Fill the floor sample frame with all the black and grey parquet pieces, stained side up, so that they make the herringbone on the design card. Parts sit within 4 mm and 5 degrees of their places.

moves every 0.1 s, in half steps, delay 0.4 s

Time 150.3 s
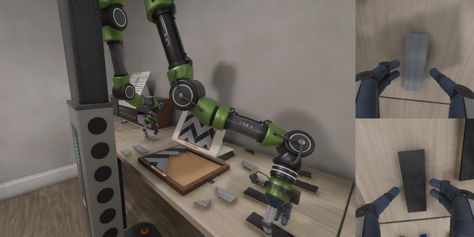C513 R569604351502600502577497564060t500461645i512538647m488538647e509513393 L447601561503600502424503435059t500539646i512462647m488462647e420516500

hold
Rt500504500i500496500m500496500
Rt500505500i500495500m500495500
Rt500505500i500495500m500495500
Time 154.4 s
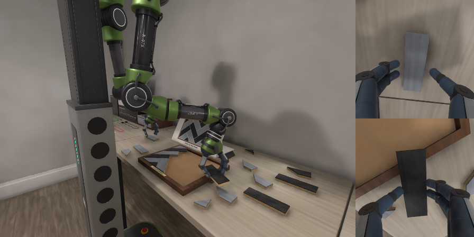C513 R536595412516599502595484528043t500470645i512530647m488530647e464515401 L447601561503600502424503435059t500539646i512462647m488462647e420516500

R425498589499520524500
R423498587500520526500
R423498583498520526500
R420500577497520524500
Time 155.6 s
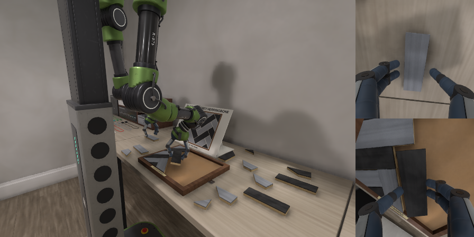C513 R497596453484599500599516494043t500470645i512530647m488529647e471515389 L447601561503600502424503435059t500539646i512462647m488462647e420516500

hold
hold
R498504498502498500500
R498510498504498502500
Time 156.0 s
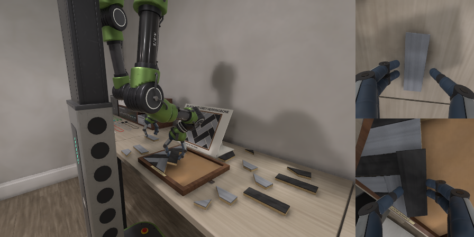C513 R494597455482598501598517491043t500470645i512530647m488529647e472515389 L447601561503600502424503435059t500539646i512462647m488462647e420516500

R498516498
R498520498
R498518498
R500516498
hold
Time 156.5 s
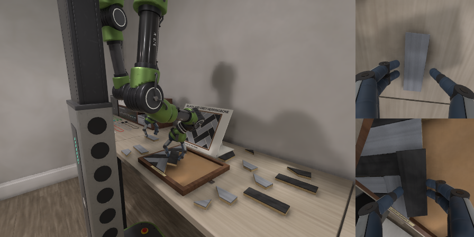C513 R494598455482598502598518492043t500470645i512530647m488529647e472515389 L447601561503600502424503435059t500539646i512462647m488462647e420516500

hold
hold
hold
R498500498t500504499i500496499m500496499
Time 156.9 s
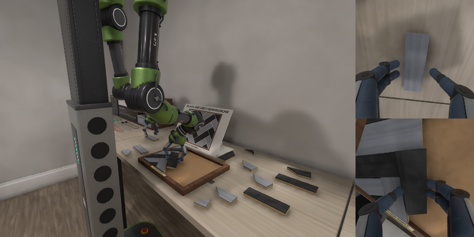C513 R494601455482598502598519492043t500469645i512529647m488529647e473515390 L447601561503600502424503435059t500539646i512462647m488462647e420516500

Rt500499500i500499500m500499500
Rt500499500i500502500m500502500
Rt500498500i500503500m500503500
Rt500497500i500504500m500504500
Rt500494500i500507500m500507500
Rt500494500
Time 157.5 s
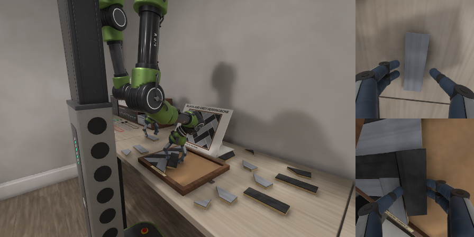C513 R494602455482598502598518492044t500469645i512530647m488530647e473515390 L447601561503600502424503435059t500539646i512462647m488462647e420516500

hold
hold
hold
hold
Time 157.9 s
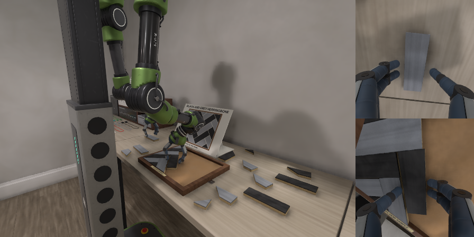C513 R494602455482598502598518492050t500466645i512533647m488533647e473515390 L447601561503600502424503435059t500539646i512462647m488462647e420516500

hold
R492500500
R486500501
R484500499
R486500499
R488500499
R490498499
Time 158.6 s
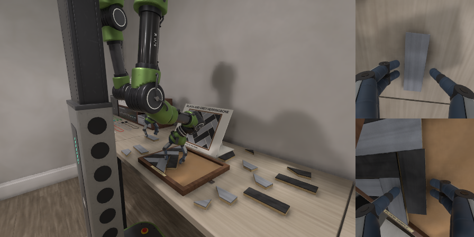C513 R494602455482598502598518492060t500461645i512538647m488538647e473515390 L447601561503600502424503435059t500539646i512462647m488462647e420516500

R492498498
hold
Ri500499500
hold
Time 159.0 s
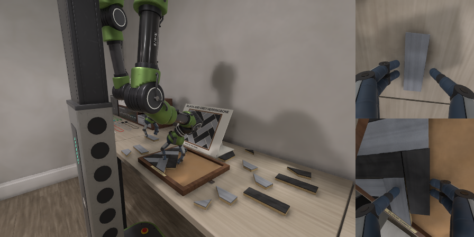C513 R491602455482598502598518492060t500461645i512538647m488538647e473515389 L447601561503600502424503435059t500539646i512462647m488462647e420516500

hold
R502496498
R506492498500500498500i500498499
R504490498500500494500m500499499
R502486498499500488500i500499500m500499500
R504480494497504486500i500501500
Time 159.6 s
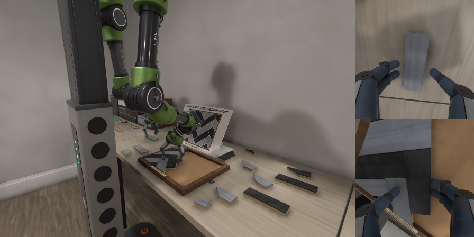C513 R490602456482598502598518492061t500461645i512539647m488539647e472515388 L447601561503600502424503435059t500539646i512462647m488462647e420516500

R508476492497506484500
R508482494
R504490496500504494500
hold
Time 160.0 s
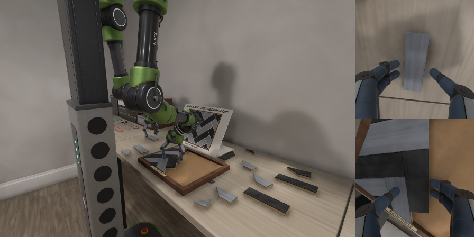C513 R491600455485599502599515492059t500461645i512537646m488538646e472515387 L447601561503600502424503435059t500539646i512462647m488462647e420516500

hold
hold
R510496491500508494500t500504500i500496500m500496500
R523490483497518490500t500512500i500488500m500488500
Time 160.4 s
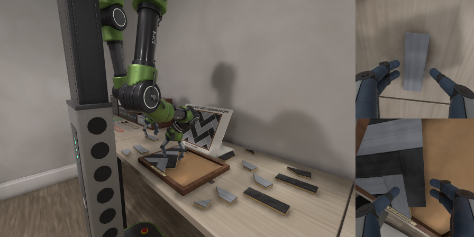C513 R493597454492600501599508489060t500461645i512538646m488538647e470514384 L447601561503600502424503435059t500539646i512462647m488462647e420516500

R536490472497528486500m500488500
R546494467497534484500t500512500i500488500m500487500
R554498467497540486500t500512500i500488500m500487499
R560498468497542490500t500511500i500489500m500493500
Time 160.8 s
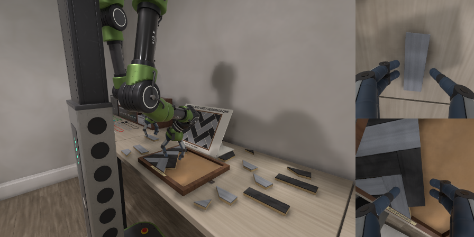C513 R494597454494600501599506486056t500463645i512537646m488536647e470514383 L447601561503600502424503435059t500539646i512462647m488462647e420516500

R562498470498544496500t500503499i500498499m500497499
R563498474500544498500t500502500i500498500m500497500
R561498478500544498500t500501500i500499500m500498500
R559500480500544498500t500505499i500495499m500496499
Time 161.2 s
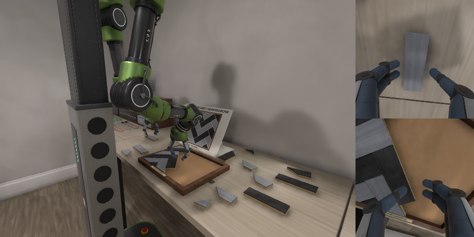C513 R502596449502600500594498465026t500478645i512522647m488520647e464512382 L447601561503600502424503435059t500539646i512462647m488462647e420516500

R557500485500544498500t500499500i500501500m500499500
R557500487500544500500t500503499i500498499m500497499
R556500491500544500500t500500501i500499501m500499501
R556498497500544498500t500501500i500499500m500499500
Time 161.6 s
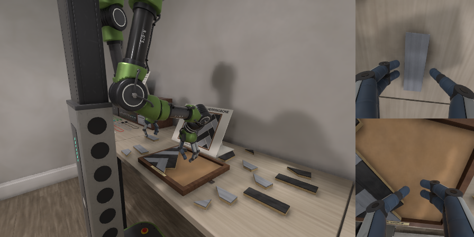C513 R514596444502600499581497441019t500482645i512518646m488517646e460512387 L447601561503600502424503435059t500539646i512462647m488462647e420516500

R552498501500542498500t500504499i500497499m500497499
R552500503500542498500t500500501i500499500m500501500
R553500507500544500500t500499501m500501501
R555500511500544500500
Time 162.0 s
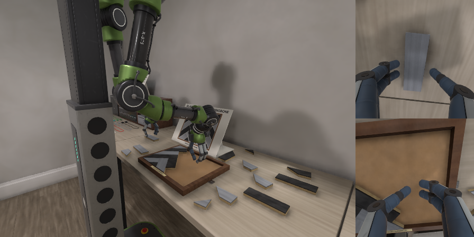C513 R524596442501600498562498421015t500484645i512517646m488515646e460513392 L447601561503600502424503435059t500539646i512462647m488462647e420516500

R553498515500544500500
R551498519500544498500
R547496523500544498500
R548496527500544498500
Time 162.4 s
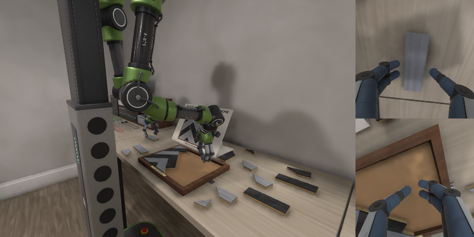C513 R534596443501600498539497408014t500484645i512516646m488515647e463515395 L447601561503600502424503435059t500539646i512462647m488462647e420516500

R548498529500544500500
R550498533500544500500
R548500537500544500500
R548500539500544498500
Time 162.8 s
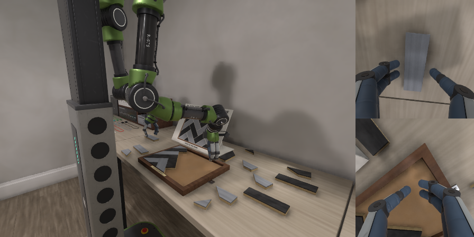C513 R543596447500600497512497401015t500484646i512516646m488516647e468516398 L447601561503600502424503435059t500539646i512462647m488462647e420516500

R547500543502544498500
R547498547502542498500
R545500551502542498500
R541502552500540500500
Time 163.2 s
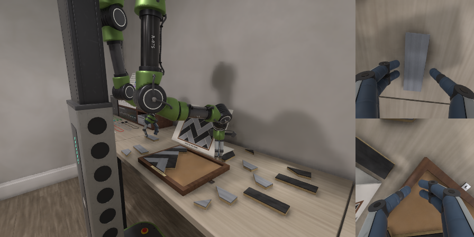C513 R552596453499600497485496401015t500484646i512516646m488516647e475517400 L447601561503600502424503435059t500539646i512462647m488462647e420516500

R535506546500534500500
R530510540502528498500
R522516529502520498500
R513518519502514498500
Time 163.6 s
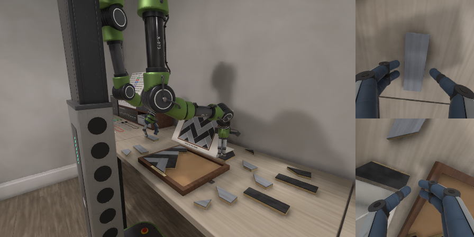C513 R560596462499600497459497409015t500484646i512516646m488516647e482517403 L447601561503600502424503435059t500539646i512462647m488462647e420516500

R505514510500508500500
R500508500
R498504498
hold
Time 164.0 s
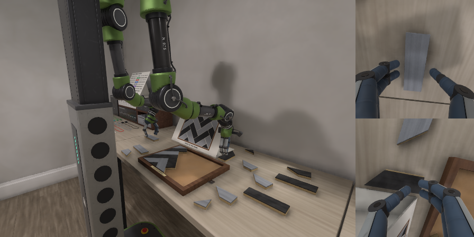C513 R565598468499600498446497416015t500484646i512516646m488516647e488517408 L447601561503600502424503435059t500539646i512462647m488462647e420516500

hold
hold
R500502498
R500508500
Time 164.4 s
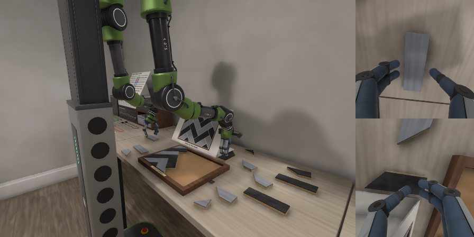C513 R566600470498600497443497418015t500484646i512516646m488516647e490517409 L447601561503600502424503435059t500539646i512462647m488462647e420516500

R500514502
R498518504
R498518504
R498514502
R498508500
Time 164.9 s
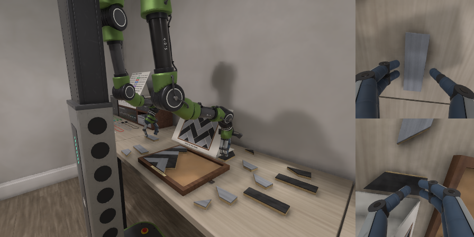C513 R566601470498600497443497418015t500484646i512516646m488516647e490517409 L447601561503600502424503435059t500539646i512462647m488462647e420516500

hold
Rt500498501
Rt500497501
Rm500499499
